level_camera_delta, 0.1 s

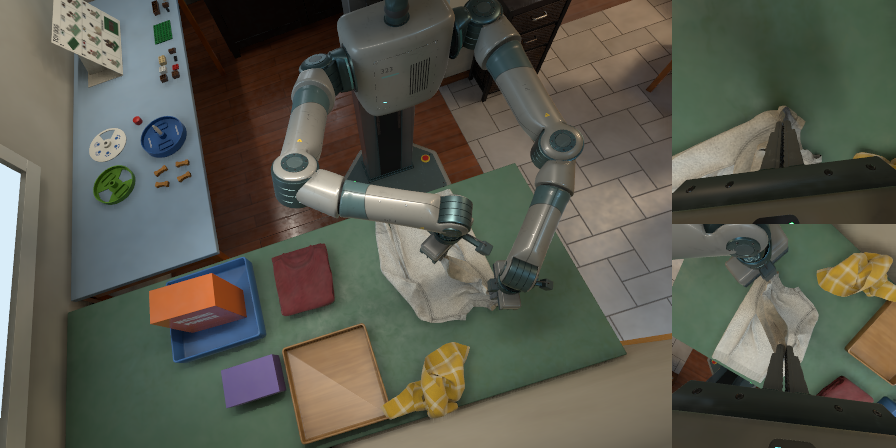R 124 971 298, 0 100 0, -73 0 -69, 5. L 301 1204 229, 0 100 0, -2 0 -100, 2. Base. Camera 1244, -15 91 38, 99 16 0

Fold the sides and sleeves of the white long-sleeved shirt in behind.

R500500500500500500501 L493509498499485500498 B500500500
